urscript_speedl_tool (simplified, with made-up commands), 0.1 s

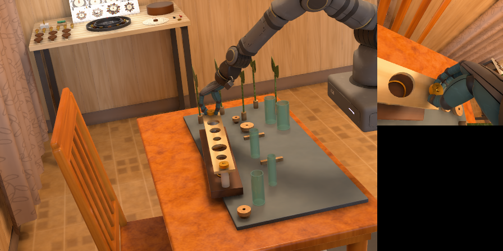R -6 734 1615, 0 100 -1, -92 1 40, 20, tips 13 23 104, 18 56 105, 3 55 106. Base. Camera 845, -5 43 90, 99 11 0

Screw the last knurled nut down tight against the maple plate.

speedl(in_tool([-0.005, 0.000, -0.004, 0.02, -0.03, 0.77]), a=5)
rq_move(236)
set_thumb([0.000, 0.000, 0.000])
set_index([0.000, 0.000, 0.000])
set_middle([0.000, 0.000, 0.000])
set_base([0.000, 0.000, 0.00])
